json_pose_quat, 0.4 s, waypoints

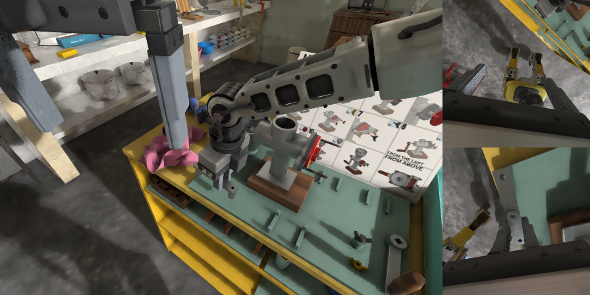R 430 70 81, 2 6 -100, 88 -48 -1, 21. L 246 134 369, 0 0 -100, 0 -100 0, 110. Base. Camera 122 15 470, 73 13 -67, 18 -98 0
{"right": {"position": [0.430, 0.070, 0.081], "rotation": [0.022, -0.860, -0.509, -0.024], "gripper": 0.021}, "left": {"position": [0.246, 0.134, 0.369], "rotation": [0.001, 1.000, 0.000, 0.000], "gripper": 0.110}, "base": [0.000, 0.000, 0.000]}

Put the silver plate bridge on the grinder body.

{"right": {"position": [0.426, 0.019, 0.169], "rotation": [0.128, -0.911, -0.373, -0.120], "gripper": 0.001}, "left": {"position": [0.245, 0.134, 0.369]}}
